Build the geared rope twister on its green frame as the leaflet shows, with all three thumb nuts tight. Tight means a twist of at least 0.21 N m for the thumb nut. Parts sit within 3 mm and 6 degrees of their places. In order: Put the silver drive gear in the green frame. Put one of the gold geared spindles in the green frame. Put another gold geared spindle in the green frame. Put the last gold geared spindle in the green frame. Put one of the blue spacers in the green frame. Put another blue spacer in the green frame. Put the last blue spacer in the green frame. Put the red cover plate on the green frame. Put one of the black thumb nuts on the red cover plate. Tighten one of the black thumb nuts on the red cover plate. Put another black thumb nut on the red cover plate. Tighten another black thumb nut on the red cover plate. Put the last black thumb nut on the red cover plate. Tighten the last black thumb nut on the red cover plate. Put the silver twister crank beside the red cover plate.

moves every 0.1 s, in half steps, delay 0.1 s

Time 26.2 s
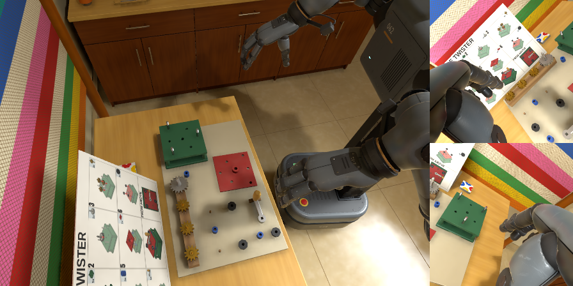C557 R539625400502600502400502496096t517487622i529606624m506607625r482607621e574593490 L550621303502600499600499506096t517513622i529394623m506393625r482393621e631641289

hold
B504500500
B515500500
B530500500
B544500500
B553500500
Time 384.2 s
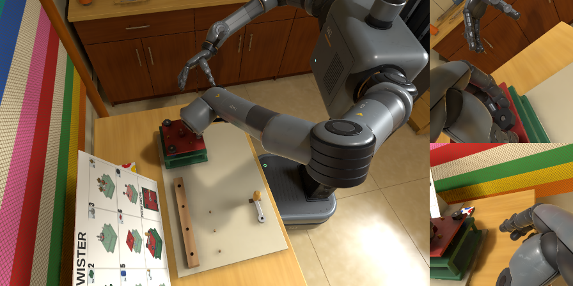C557 R487677432514561422401504486096t517487622i529606623m506607625r482607621e573639529 L487679380500600498540498408031t516477624i526430625m506430625r487460566e551585306

L500500500501472502500
L500498500500472500500e501456528
L503498501500472500500
L504500502502474499500
L502502499502474499500
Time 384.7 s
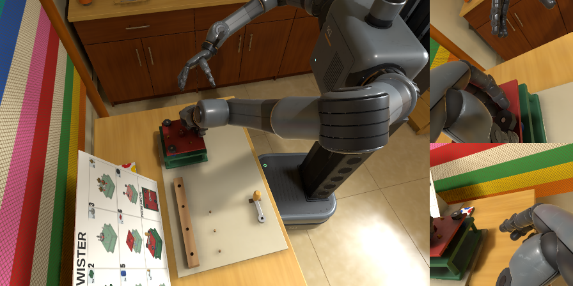C557 R487677433514561422401504486096t517487622i529606623m506607625r482607621e573639529 L488679380501600498563498422031t516477624i526430625m506430625r487460566e552579309

L500500496500462500500
L499500498500438500500
L498498501501422502500
L498498501502446503500i500499500
hold
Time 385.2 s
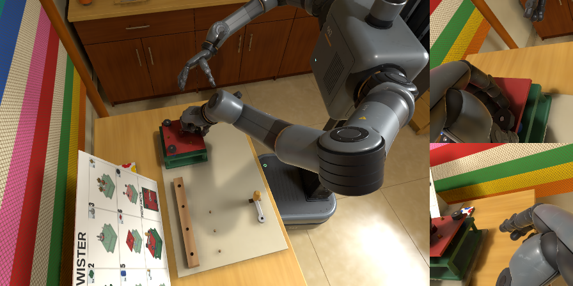C557 R487677432514561422401504486096t517487622i529606623m506607625r482607621e573639529 L488679380501600499592498461031t516477624i526430625m506430625r487460566e553592301

hold
L500500500500500500500t500496500i500503500m500503500
Lt500494500i500505500m500505500
Lt500494500m500505500
Lt500497500i500505500m500505500
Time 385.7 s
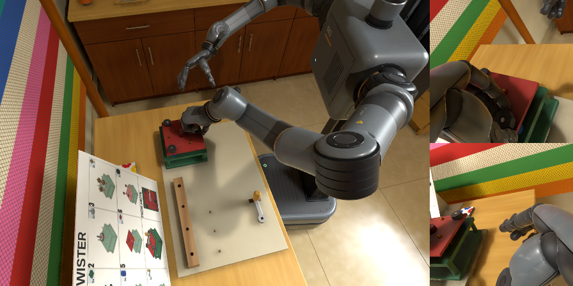C557 R487677432514561422401504486096t517487622i529606623m506607625r482607621e573639529 L488679380501600499593499465023t516474624i525433625m506434625r487460566e553592301

Lt500500499i500505500m500505500
Li500501500m500505500
Lt501494499i500502499m500501499
Lt501487497i500504498m500502498r500500498
Lt502484497i500505499m500503498r500500497
Lt501486497m500504498
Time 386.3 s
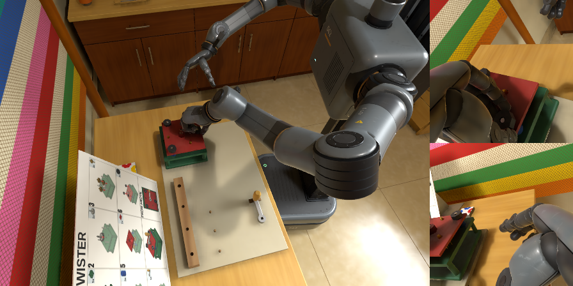C557 R487677432514561422401504486096t517487622i529606623m506607625r482607621e573639529 L488679380501600499593499464020t516472624i525435624m506437624r487460565e553592301

Li500506498m500505498r500500497
Lt501487497i499507498r500500497
hold
Lt502485496i499507498m500506498r500500497
Lt502484496i499508498
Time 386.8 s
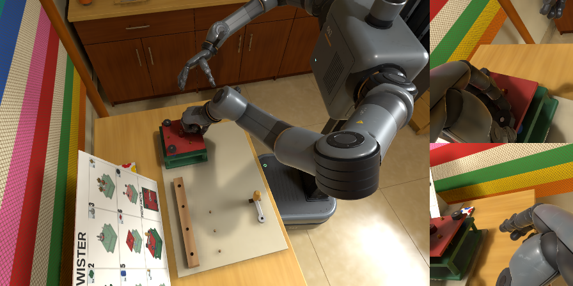C557 R487677432514561422401504486096t517487622i529606623m506607625r482607621e573639529 L488679380501600499593499464019t516472624i525435624m506437624r487460560e553592301

Lt502483495r500499497
L500498500500502500500
L500498500500516500500
L500500500500534500500m500507497r500499499
L500500500499554498500
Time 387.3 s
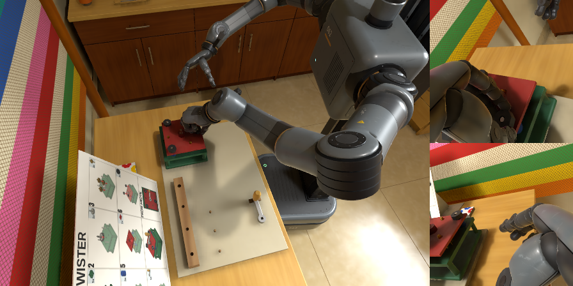C557 R487677432514561422401504486096t517487622i529606623m506607625r482607621e573639529 L488679379501600499588499453019t516471624i525435625m506437624r487459557e554591300

L500502500499566498500
L500500500500556500500e490444537
L500500500501540502500
L498500501500532500500e486456539
L498500501498530501500
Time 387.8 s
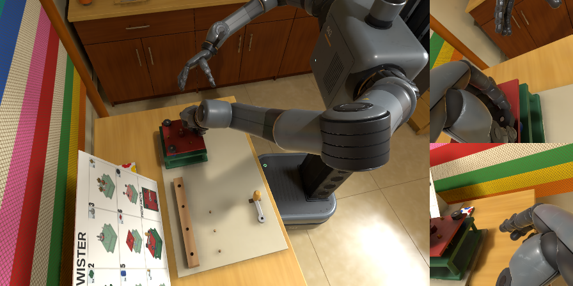C557 R487677432514561422401504486096t517487622i529606623m506607625r482607621e573639529 L487679379500600499559499419019t517471624i525435625m506437624r487458557e552579309

L498500501498532501500
L498500501499544498500
L500500500499556498500
L500500500502564499500
L500500500501572497500
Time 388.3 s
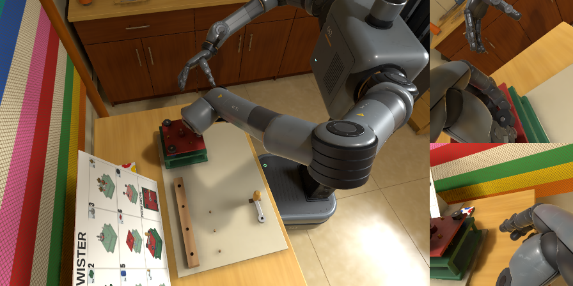C557 R487677432514561422401504486096t517487622i529606623m506607625r482607621e573639529 L487679380499600498518499402018t517471624i525435625m506438624r487458557e550593304

L500500500499576498500
L500500500500578500500
L500500500500578500500e458532542
L500500500499578498500
L500500500499578498500
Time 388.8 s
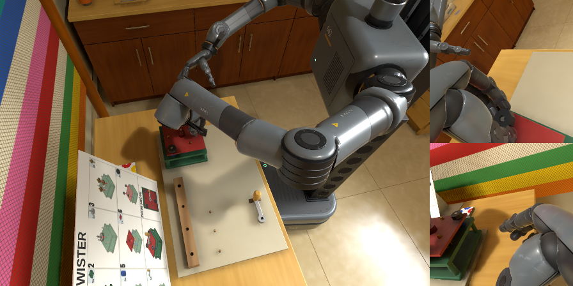C557 R487677432514561422401504486096t517487622i529606623m506607625r482607621e573639529 L486679381498600500449499414018t517471624i525435625m506438624r487458557e540604313

L500500500499576498500t500484495i499509497m500506498r500499499e461518559
L500500500497576499500
L500500500497578499500
L500500500498578501500e473502559
L500500500498578501500
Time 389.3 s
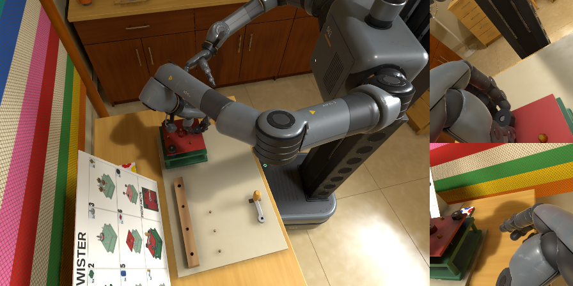C557 R487677432514561422401504486096t517487622i529606623m506607625r482607621e573639529 L487679382498600501405499468018t517471623i525435625m506437624r486457556e531608328

L502500499497578499500e482498551
L500498500497578499500
L500500500498568501500
L502500499498552501500
L502498499498534501500e496494512
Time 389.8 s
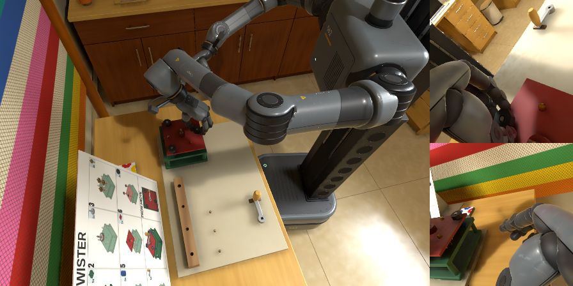C557 R487677432514561422401504486096t517487622i529606623m506607625r482607621e573639528 L488679383499600502405498530018t517471623i525435624m506437624r486457556e528608337

L500498500497516499500
hold
hold
hold
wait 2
L501498497
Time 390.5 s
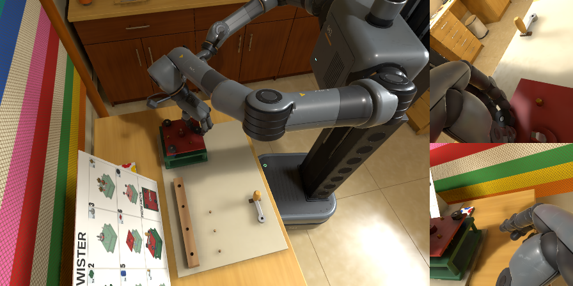C557 R487677432514561422401504486096t517487622i529606623m506607625r482607621e573639528 L488679383500600501407499537018t516471623i525435624m506437624r486457556e528607338

hold
Lt500487497i499508498m500505498
Lt500489497i500507498
Lt500490497
L500498500t500494499i500503499m500502499
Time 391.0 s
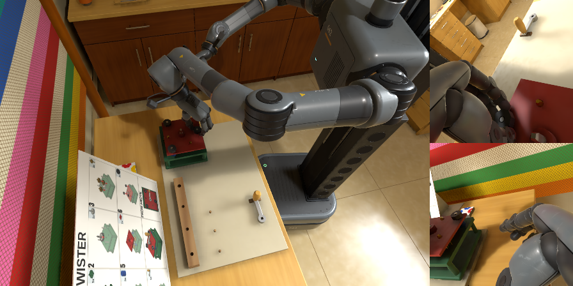C557 R487677432514561422401504486096t517487622i529606623m506607625r482607621e573639528 L488679383500600501407499537020t516472624i525434624m506436625r486457556e528607338

Lt501500500i500499500m500501500
Lt501500500m500499500
Lt500501500i500499500m500498500
Lt500502500i500498500m500498500
Lt500503500i500497500m500497500
Lt500504500i500495500m500494500r500502504
Lt501503500i500497500m500494500r500503506
Li500499500m500497500r500502507
Lr500501506
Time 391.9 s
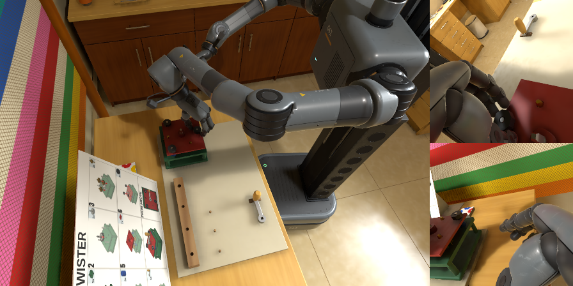C557 R487677432514561422401504486096t517487622i529606623m506607625r482607621e573639528 L488678383499600501407499537032t516477624i526429625m506429625r487460561e528607338

Lr500500504
Lr500500503
L500500500501476502500
L500500500501436502500
L501500497500406500500e511500460
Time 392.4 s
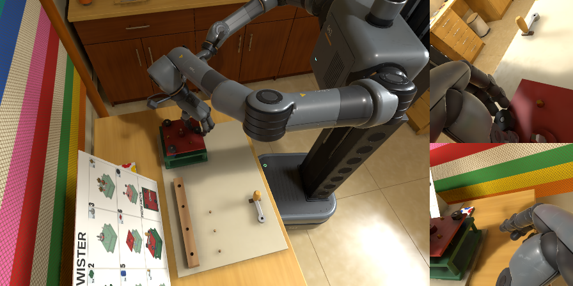C557 R487677432514561422401504486096t517487622i529606623m506607625r482607621e573639528 L487678383498600501403498524032t517477624i526429625m506429625r487460566e529608336

L501500497499396498500
L501498497500394500500e527486434
L502498499503394501500
L502498499503394501500e544480419
L502498499502394499500
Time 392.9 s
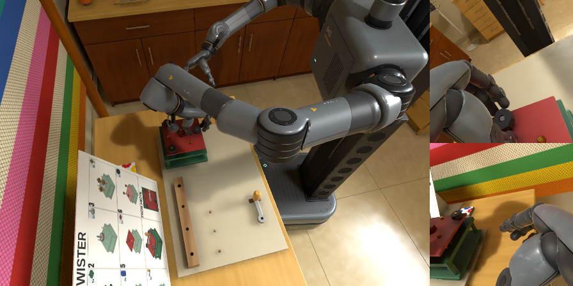C557 R487677432514561422401504486096t517487622i529606623m506607625r482607621e573639529 L486679382498600499425498434032t517477624i526429625m506429625r487460566e536604318

L502500499502394499500e555466429
L500500500501394502500
L500498500501400502500e553448456
L503500501503412501500
L501500502501422502500e529432498
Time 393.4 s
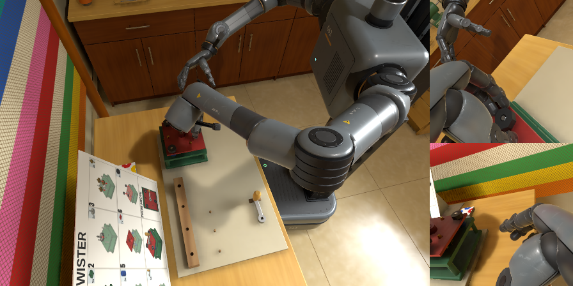C557 R487677432514561422401504486096t517487622i529606623m506607625r482607621e573639528 L486679380500600498510498401032t517477624i526429625m506429625r487460566e549593304

L501500502501440502500
L501498502501462502500
L503500501501474502500
L500500500501476502500
L500500500500476500500e499456533
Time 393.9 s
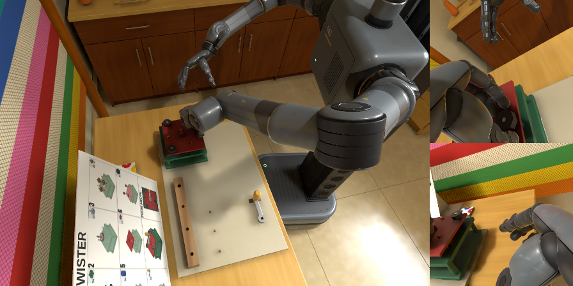C557 R487677432514561422401504486096t517487622i529606623m506607625r482607621e573639529 L487679380500600498552499414032t517477624i526429625m506429625r487460566e551578310

L502498499500476500500
L506500501500478500500
L503502501502478499500
L498500497500476500500
L499500498500456500500
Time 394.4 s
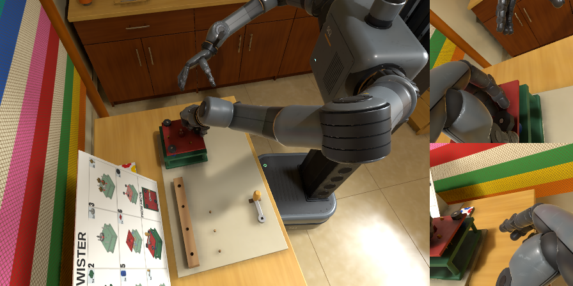C557 R487677432514561422401504486096t517487622i529606623m506607625r482607621e573639529 L488679380501600498569498427032t517477624i526429625m506429625r487460566e553582306

L501500502500426500500e503556470
L500498500501428502500
L498496501502462503500
hold
hold
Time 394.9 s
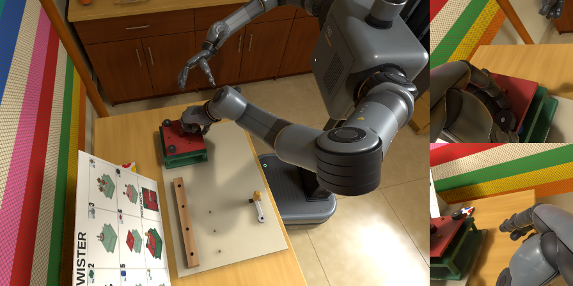C557 R487677432514561422401504486096t517487622i529606623m506607625r482607621e573639529 L488678380501600499594499465032t517477624i526429625m506429625r487460566e553591302

Lt500495500i500505500m500505500
hold
Lt500495500i500505500m500505500
Lt500501500i500505500m500506500
Lt500501500i500505500m500505500
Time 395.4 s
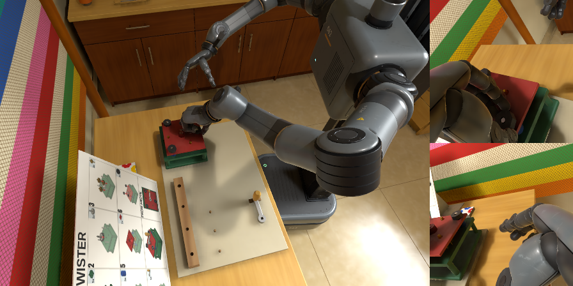C557 R487677432514561422401504486096t517487622i529606623m506607625r482607621e573639529 L488678380501600499594499465023t517474624i525434625m506435625r487460566e553591302

Li500500499m500506500
Lt500495499i500502499m500501499
Lt501488498i500504499m500503498r500500498
Lt501486497i499506499m500504498r500500497
Lt501488497m500505498
Li499507498m500506498r500500497
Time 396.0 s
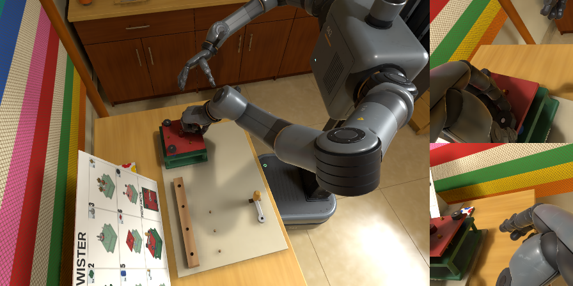C557 R487677432514561422401504486096t517487622i529606623m506607625r482607621e573639529 L488678380501600499594499465020t517472624i525435625m506437625r487460564e553591302

Lr500500497
L500500500500508500500
L500500500500524500500m500505498r500500497
L500500500499544498500
L502502499499562498500e500458519
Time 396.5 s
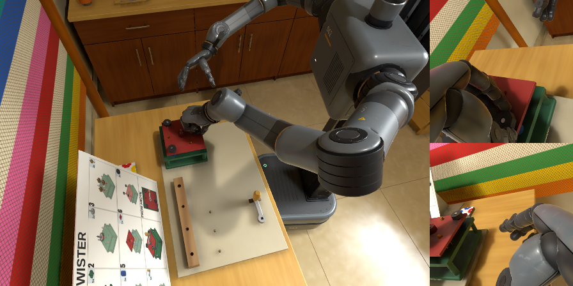C557 R487677432514561422401504486096t517487622i529606623m506607625r482607621e573639529 L488678380501600499586498449019t517472623i525436625m506438625r487460560e554589302

L502502499500560500500t501488497r500499498
L500500500500540500500t501486496i499508498m500506497
L500500500500526500500t501485496i499509498m500507497r500499498
L499500498500520500500t501486497i499508498m500506498r500499499e489456542
L499500498500518500500t500489497i499507498m500505498r500499499e488458545
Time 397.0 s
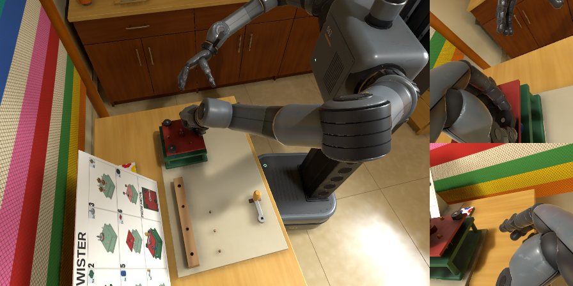C557 R487677432514561422401504486096t517487622i529606623m506607625r482607621e573639529 L487678380500600499561499421019t517472623i525436625m506438624r487458557e552576311

L500500500498518501500r500499499
L500500500498520501500t500487497
L501500497499520498500t501485496i499508498m500506498
L499500498499528498500t501486496i499507498m500505498
L499502498497546499500t501486496i499508498m500506498
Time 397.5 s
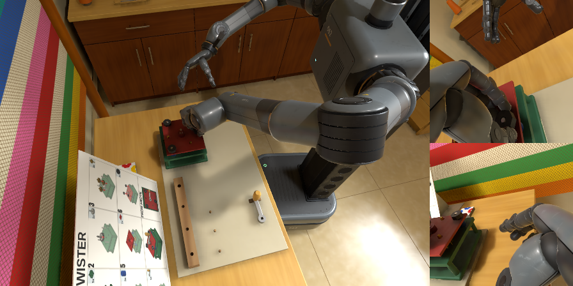C557 R487677432514561422401504486096t517487622i529606623m506607625r482607621e573639529 L487678380500600498545499410019t517472623i525436625m506438625r486457556e551583307

L499500498500562500500t501484495i499509497m500507497
L499500498502570499500t501484496e476562499
L499500498500576500500
L499500498500578500500
L499500498499578498500e459538540
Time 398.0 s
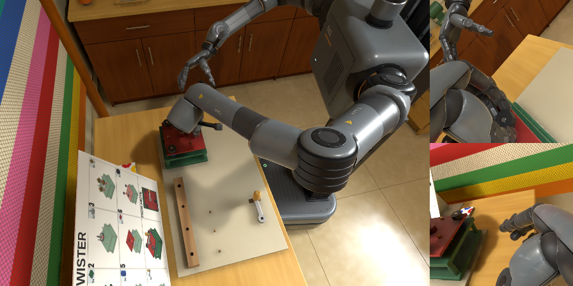C557 R487677432514561422401504486096t517487622i529606623m506607625r482607621e573639529 L487678381499600499482499402018t517472623i525436625m506438624r486457556e545599307

L499500498499578498500
L499500498498578501500
L499500498498576501500e461518555
L499500498497576499500
L500500500497578499500
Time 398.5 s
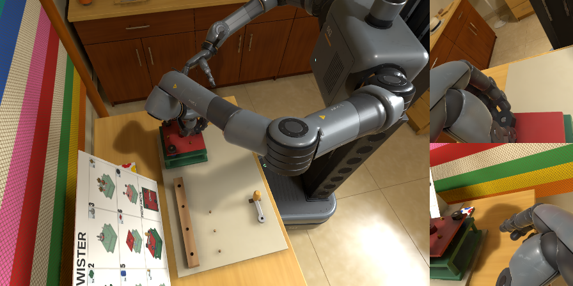C557 R487677432514561422401504486096t517487622i529606623m506607625r482607621e573639528 L487678382498600500422499438018t517471624i525435625m506438625r486457556e534606321

L500500500498578501500e474512556
L499500498498576501500
L499500498498576501500e482500551
L500500500498576501500t500488497i499509498m500506498
L500500500498574501500t499490497i499507498m500505498
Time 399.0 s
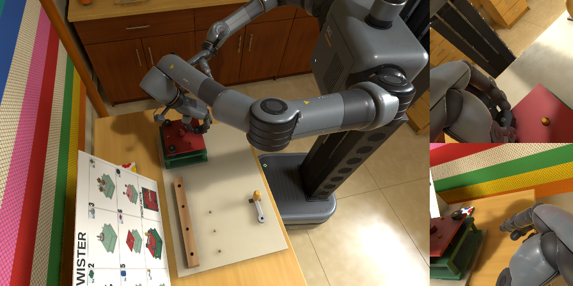C557 R487677432514561422401504486096t517487622i529606623m506607625r482607621e573639529 L487678383499600501400498505018t517472624i525435625m506438624r486457556e529608334

L499500498498560501500t500488497i499508498m500506498
L499500498498542501500t500486496i499509497m500507497e496490517
L500500500500520500500t501485496
L500500500500506500500t501489497i500507498m500505498
hold
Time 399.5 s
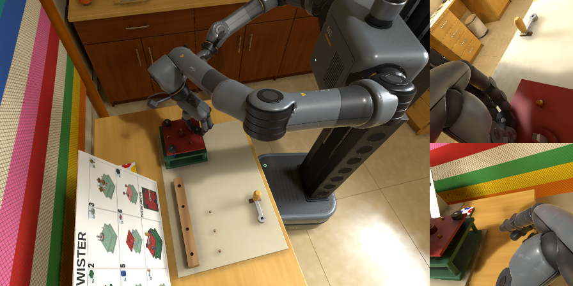C557 R487677432514561422401504486096t517487622i529606623m506607625r482607621e573639529 L488678383499600502407499537019t516472624i525436624m506438625r486457556e528607338

hold
Lt500492498i500505499m500504499
Lt500498500i500501500m500501500
Lt500501500i500499500m500499500
Lt500501500i500499500m500499500
Lt500502500i500498500m500498500
Lt500502500i500498500m500497500
Lt500504500i500495500m500493500r500501502
Lt500503500m500492500r500501505
Li500498500m500495500r500501505
